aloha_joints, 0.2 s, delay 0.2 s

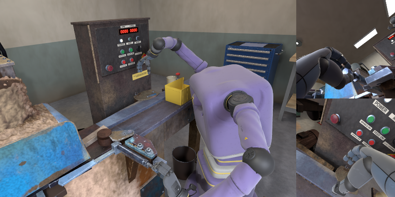R joints 146 22 -101 91 -87 102 -72, 552 -134 1157, 9 10 -99, 71 -70 0, 66, tips 17 -1 106, 26 81 107, 7 81 107. L joints 84 78 -119 81 68 88 34, 514 460 925, 74 -67 -1, -11 -11 -99, 12, tips 19 -26 105, 26 -53 106, 7 -53 106. Torso joints 228. Camera 529 1010 1496, 1 -91 -42, -100 2 -5
[1.466, 1.360, -2.081, 1.407, 1.190, 1.533, 0.587, 0.14, 0.019, -0.026, 0.105, 0.026, -0.053, 0.106, 0.007, -0.053, 0.106, 2.542, 0.392, -1.767, 1.585, -1.522, 1.778, -1.263, 0.80, 0.017, -0.001, 0.106, 0.026, 0.081, 0.107, 0.007, 0.081, 0.107, 0.228]

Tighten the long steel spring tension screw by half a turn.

[1.490, 1.264, -2.009, 1.088, 0.782, 1.749, 0.170, 0.00, 0.017, -0.048, 0.096, 0.026, -0.037, 0.098, 0.007, -0.045, 0.102, 2.543, 0.394, -1.767, 1.588, -1.522, 1.778, -1.262, 0.80, 0.017, -0.001, 0.106, 0.026, 0.081, 0.107, 0.007, 0.081, 0.107, 0.228]
